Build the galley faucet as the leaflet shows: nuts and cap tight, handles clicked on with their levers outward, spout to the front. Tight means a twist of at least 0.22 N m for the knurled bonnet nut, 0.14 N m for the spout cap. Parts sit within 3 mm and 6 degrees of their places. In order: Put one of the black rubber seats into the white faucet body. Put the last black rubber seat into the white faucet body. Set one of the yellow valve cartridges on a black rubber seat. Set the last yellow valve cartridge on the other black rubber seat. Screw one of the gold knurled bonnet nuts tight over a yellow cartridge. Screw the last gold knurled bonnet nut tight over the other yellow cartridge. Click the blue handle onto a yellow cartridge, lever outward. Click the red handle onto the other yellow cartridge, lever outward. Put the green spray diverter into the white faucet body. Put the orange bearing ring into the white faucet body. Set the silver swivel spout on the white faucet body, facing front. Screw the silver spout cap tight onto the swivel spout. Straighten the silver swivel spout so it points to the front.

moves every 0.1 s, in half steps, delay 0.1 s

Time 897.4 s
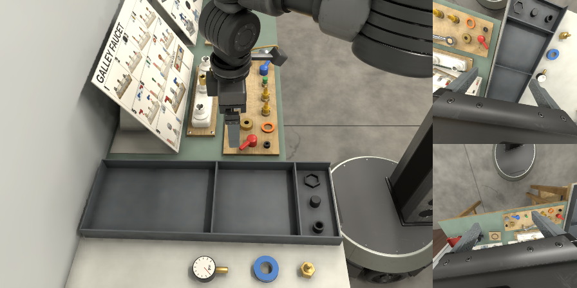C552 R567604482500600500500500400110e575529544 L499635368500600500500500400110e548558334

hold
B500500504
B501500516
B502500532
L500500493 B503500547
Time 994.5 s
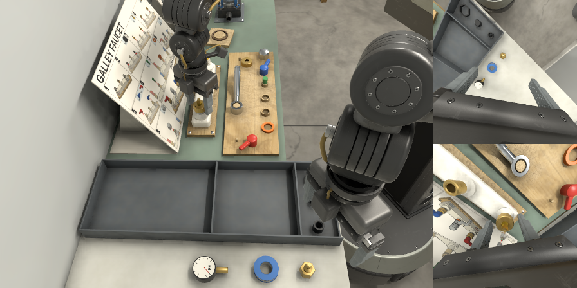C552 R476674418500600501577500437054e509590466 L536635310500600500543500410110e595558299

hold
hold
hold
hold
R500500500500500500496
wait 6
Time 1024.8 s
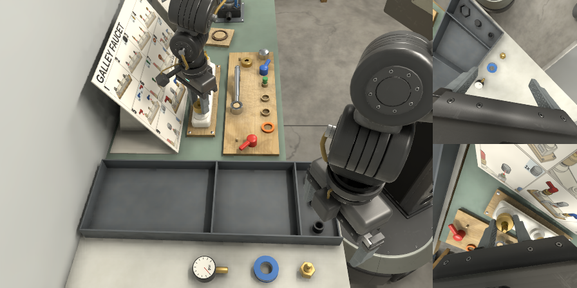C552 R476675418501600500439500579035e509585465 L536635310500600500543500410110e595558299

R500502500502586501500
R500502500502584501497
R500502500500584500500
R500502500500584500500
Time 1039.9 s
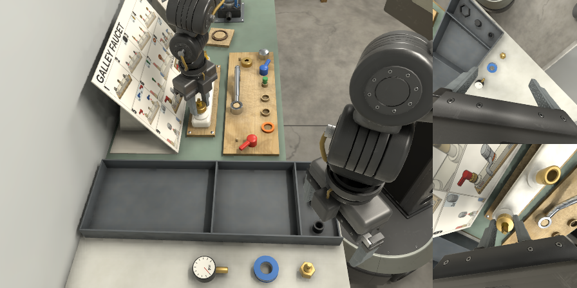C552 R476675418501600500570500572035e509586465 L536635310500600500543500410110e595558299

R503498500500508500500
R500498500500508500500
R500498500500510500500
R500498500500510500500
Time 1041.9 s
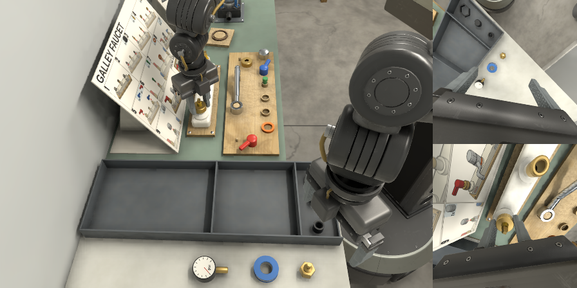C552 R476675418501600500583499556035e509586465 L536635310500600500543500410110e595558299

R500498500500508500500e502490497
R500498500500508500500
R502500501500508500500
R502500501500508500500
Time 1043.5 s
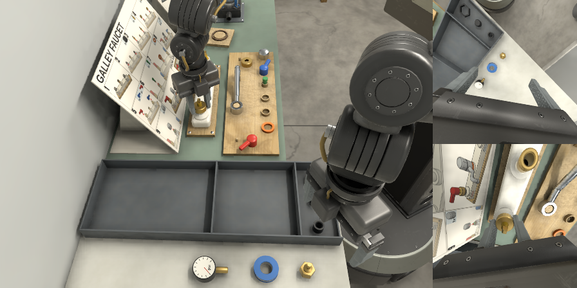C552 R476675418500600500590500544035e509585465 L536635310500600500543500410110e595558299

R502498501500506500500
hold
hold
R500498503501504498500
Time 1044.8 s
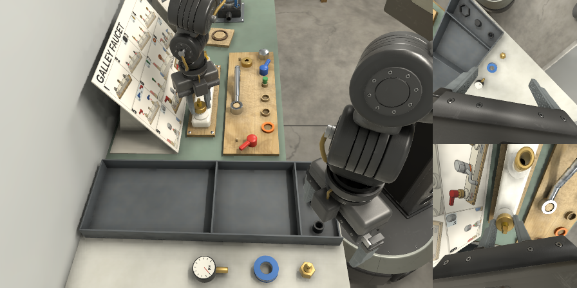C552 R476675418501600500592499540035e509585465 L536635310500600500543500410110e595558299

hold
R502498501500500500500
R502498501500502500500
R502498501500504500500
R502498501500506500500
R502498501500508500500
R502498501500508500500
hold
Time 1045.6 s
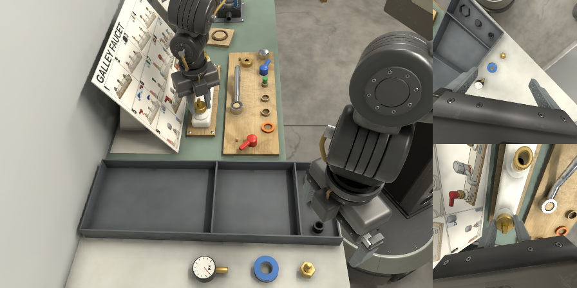C552 R476675418500600500593500537035e509585465 L536635310500600500543500410110e595558299

hold
hold
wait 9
R502498501500502500517
hold
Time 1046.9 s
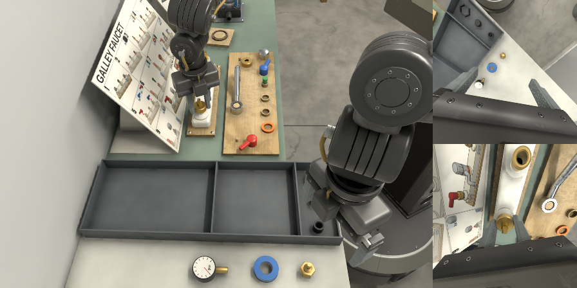C552 R476675418500600500593500536035e509585465 L536635310500600500543500410110e595558299

hold
hold
hold
hold
R500492500500484500500
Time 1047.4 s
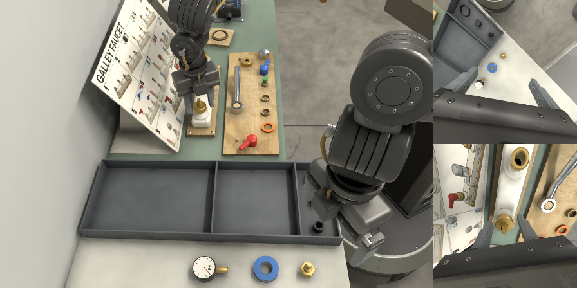C552 R476675418500600500594500535052e509585466 L536635310500600500543500410110e595558299

R500480500500468500500
R502468501500460500500
R503460502500460500500
R502454504500460500500
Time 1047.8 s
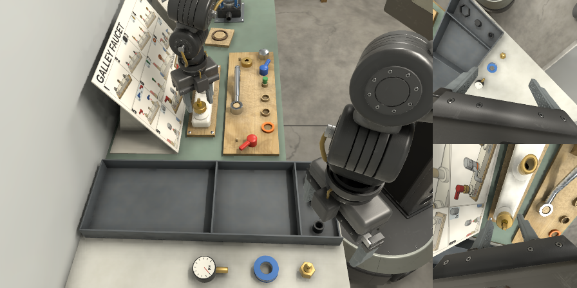C552 R476672418501600500586500551052e509582466 L536635310500600500543500410110e595558299

R505452506500462500500
R507454510500462500500
R509456514500462500500e505450516
R513458519500460500500
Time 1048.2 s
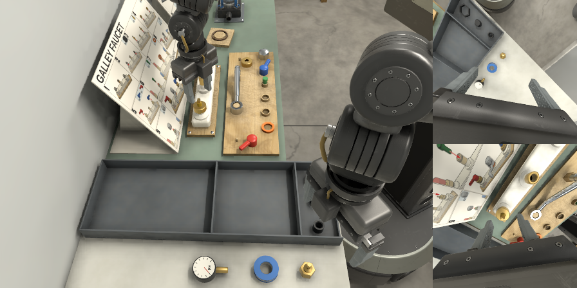C552 R477662420500600500568500573052e509574468 L536635310500600500543500410110e595558299

R517462525500462500500e506452526
R520468530501462498500
R521476535501460498500
R524482538500460500500
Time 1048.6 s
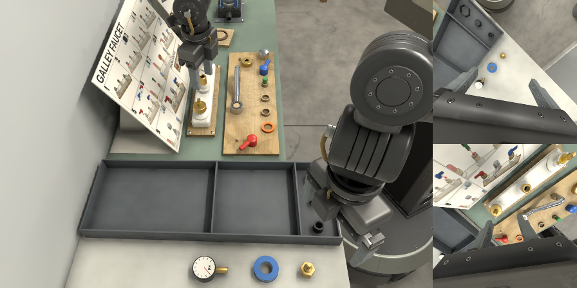C552 R481654424500600500544500590052e510564474 L536635310500600500543500410110e595558299

R525484541500462500500
R524488542500462500500
R524494542500462500500
R524496542500462500500
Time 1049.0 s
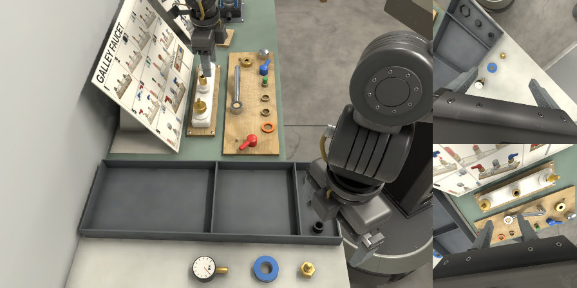C552 R486651433500600500517500599052e511560484 L536635310500600500543500410110e595558299

R525498543501460498500
R524500542501460498500
R524500542500462500500
R525502543500462500500
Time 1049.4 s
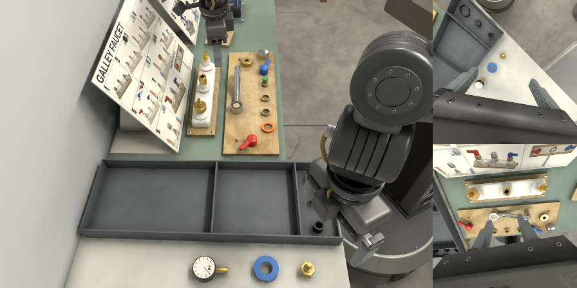C552 R491650441500600501488499599052e513558494 L536635310500600500543500410110e595558299

R525504543500462500500
R524506542501460498500
R524508542501462498500
R522510541500462500500
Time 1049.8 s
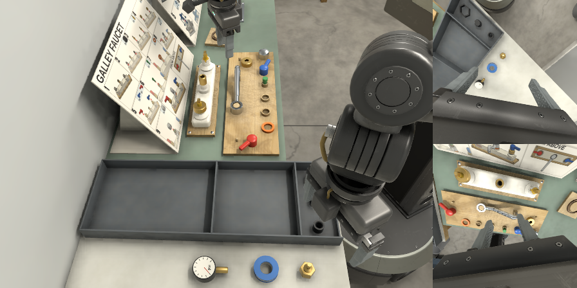C552 R496651450500600500461499592052e514558503 L536635310500600500543500410110e595558299

R522510541498462499500
R523512544500460500500
R523516544500460500500
R522518541501462498500
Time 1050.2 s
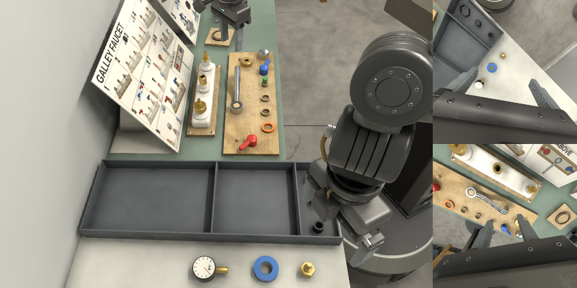C552 R500654459499600500437500578052e517559512 L536635310500600500543500410110e595558299

R520520537501462498500
R520524537500462500500
R520528537500462500500
R520528534500462500500
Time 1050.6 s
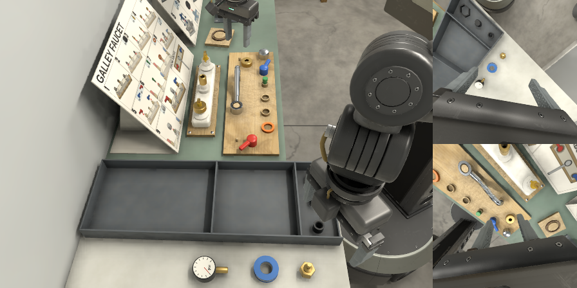C552 R505658467500600500418500557052e519562520 L536635310500600500543500410110e595558299

R516530532500460500500
R515534531500460500500e508542533
R514538528500460500500
R512542524500462500500
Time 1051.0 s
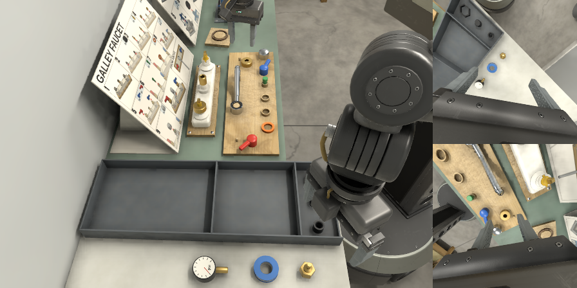C552 R508664474500600500405500531052e521568527 L536635310500600500543500410110e595558299

R509544519500462500500e503538517
R508546516500462500500
R507544510500462500500
R505542506500460500500
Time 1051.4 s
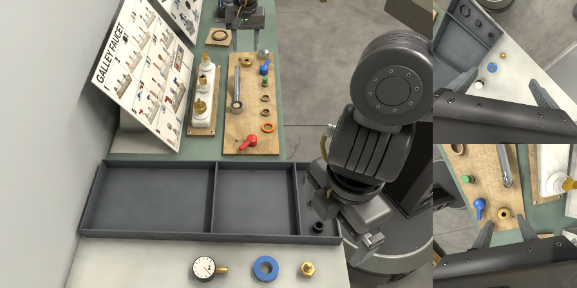C552 R511674478500600500400500504052e522576531 L536635310500600500543500410110e595558299

R503536502500460500500e499534504
R502528501500462500500
R500518503500464500500
R502508501500476500500
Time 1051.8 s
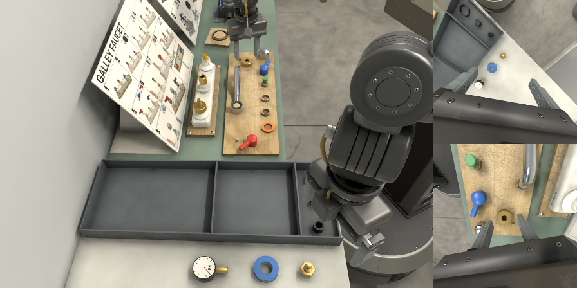C552 R511681479500600500403500475052e521582531 L536635310500600500543500410110e595559299

hold
R500500500
hold
R500500500
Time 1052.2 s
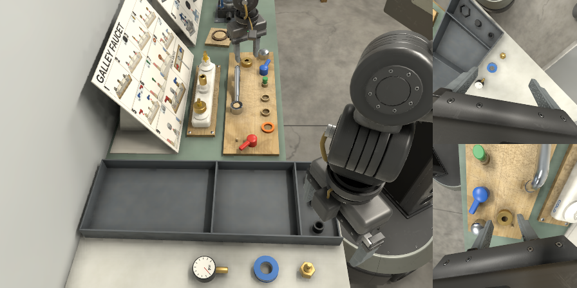C552 R511682479500600500406500465052e521583531 L536635310500600500543500410110e595558299

R501504498
R501508498
R501514498
R501520498
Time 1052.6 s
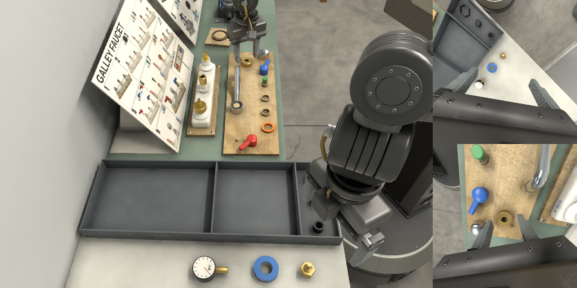C552 R511683479500600500406500465052e521583531 L536635310500600500543500410110e595558299

R500520500
R500514500
R500510500
hold
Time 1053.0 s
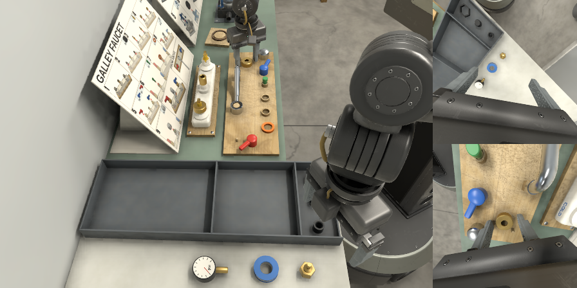C552 R511687479500600500406500465052e520586530 L536635310500600500543500410110e595558299

hold
hold
R500498500500500500493
hold
hold
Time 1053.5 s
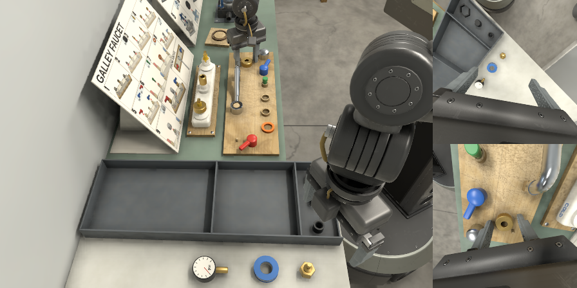C552 R511688479500600500406500465048e520586530 L536635310500600500543500410110e595558299

R503500500500500500493
hold
R500500500500500500493
hold
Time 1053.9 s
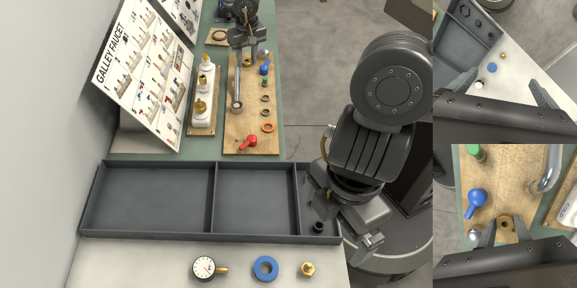C552 R512688479500600500406500465036e520586530 L536635310500600500543500410110e595558299

hold
hold
R500500500500500500493
R500500500500500500504
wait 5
R500488500500498500500
R500472500500496500500
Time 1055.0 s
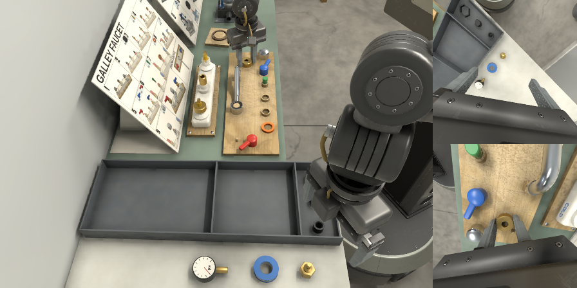C552 R511687479500600500406500465035e520586530 L536635310500600500543500410110e595558299

R496456499500496500500
R491444499500496500500
R484436495500496500500
R478436493500494500500
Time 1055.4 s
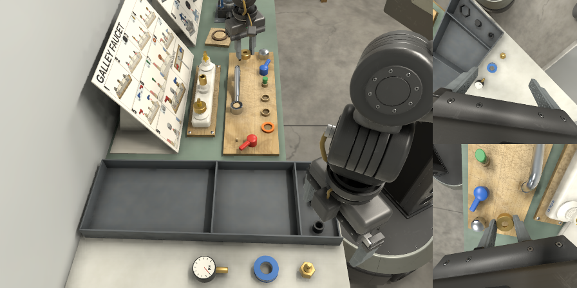C552 R510678479500600500407500462035e521582531 L536635310500600500543500410110e595558299

R468438489
R462442487500496500500
R456446485500494500500
R452454485
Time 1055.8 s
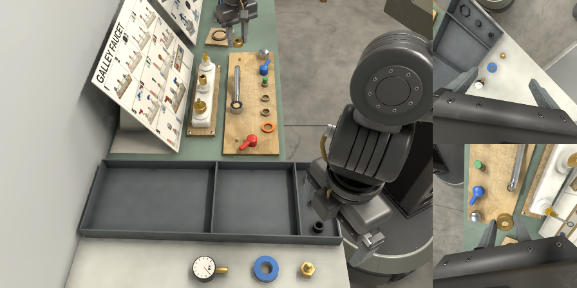C552 R503665477500600500409500459035e522575531 L536635310500600500543500410110e595558299

R447460481500496500500e486468468
R444466481500496500500e487460461
R441474479502494501500
R438486480
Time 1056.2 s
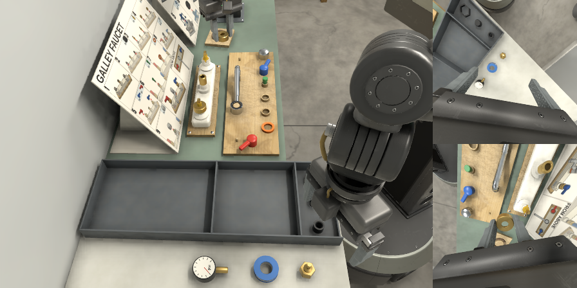C552 R492657473501600500410500456035e519569525 L536635310500600500543500410110e595558299

R438506480499496502500
R446526483499494502500
R465542490
R484546495500496500500
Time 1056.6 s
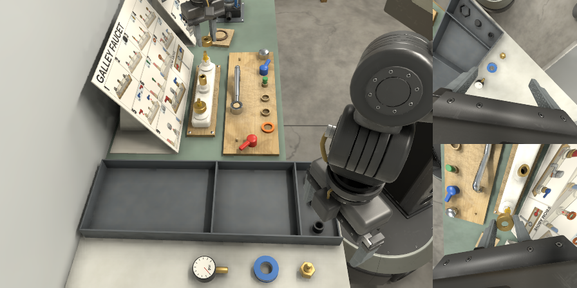C552 R480659469500600500412500453035e516568516 L536635310500600500543500410110e595558299

R497540500500496500500
R502528501499496502500
R502514501
R500504500500498500500
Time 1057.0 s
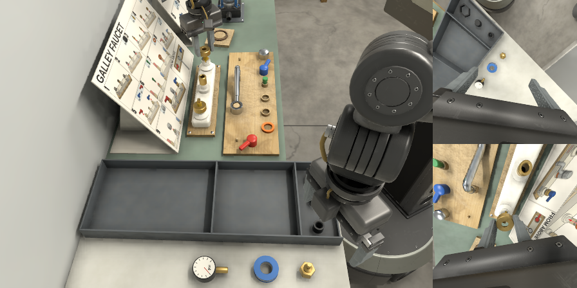C552 R479667469500600500413500450035e514573513 L536635310500600500543500410110e595558299

hold
hold
hold
R503502500
hold
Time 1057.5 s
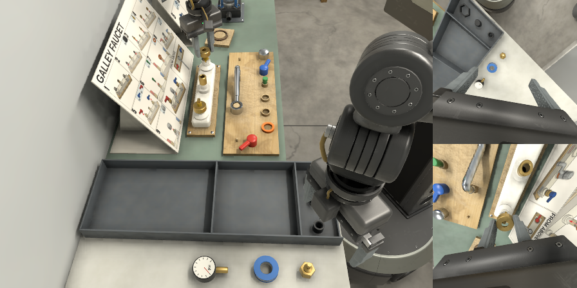C552 R479667469500600500414500450035e514573513 L536635310500600500543500410110e595558299

R502506501
R500508500
R500508500
R500508500
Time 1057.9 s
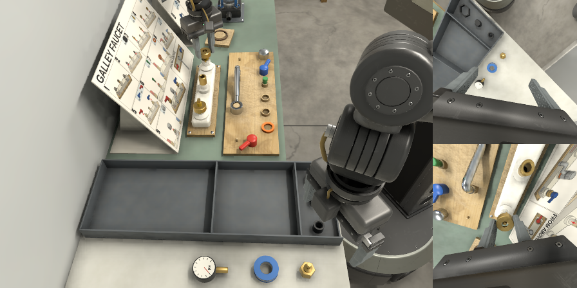C552 R479668469500600500414500450035e514574513 L536635310500600500543500410110e595558299

R502510501
R502510501
R500510500
R500510500
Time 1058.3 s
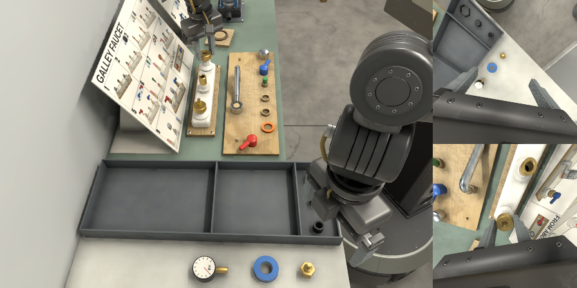C552 R480670469500600500414500450035e513575513 L536635310500600500543500410110e595558299

R501510498
R501510498
R500508500
R500506500
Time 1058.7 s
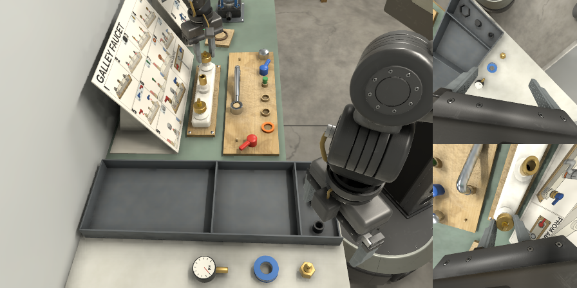C552 R479673469500600500414500450035e513576512 L536635310500600500543500410110e595558299

R500504500
R500506500
R500500500
hold
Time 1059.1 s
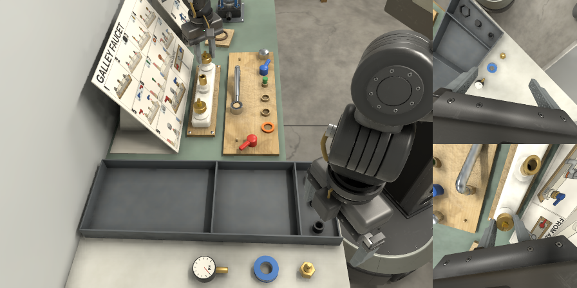C552 R480673469500600500414500450035e513577512 L536635310500600500543500410110e595558299

hold
hold
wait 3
R500500500500512500500
R500502500500528500500
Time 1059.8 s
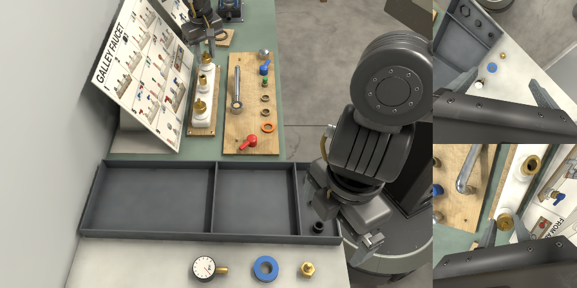C552 R480673469500600500414500450035e513577512 L536635310500600500543500410110e595558299

R500502500500550500500
R500502500500572500500
R500502500500584500500
R500504500500588500500
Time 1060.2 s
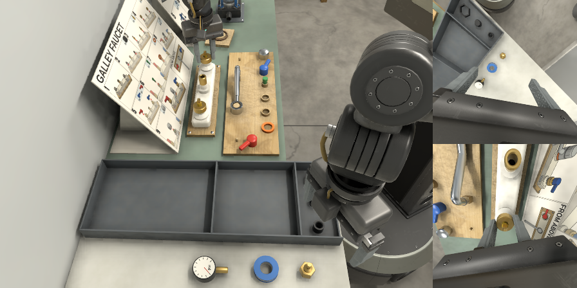C552 R480673469500600500402500481035e513578513 L536635310500600500543500410110e595558299

R500502500500588500500
R500502500500588500500
R500502500500588500500
R500502500500590500500
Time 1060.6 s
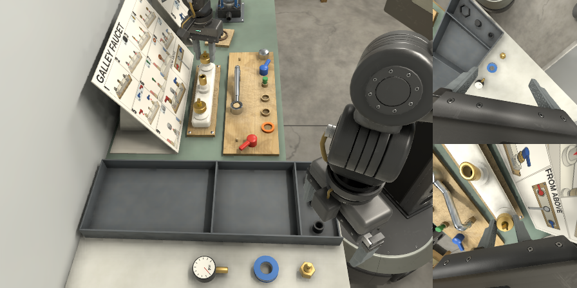C552 R479673469500600500409500542035e513581514 L536635310500600500543500410110e595558299

R502502501500588500500
R502502501500588500500
R503504500500588500500
R503502500500588500500
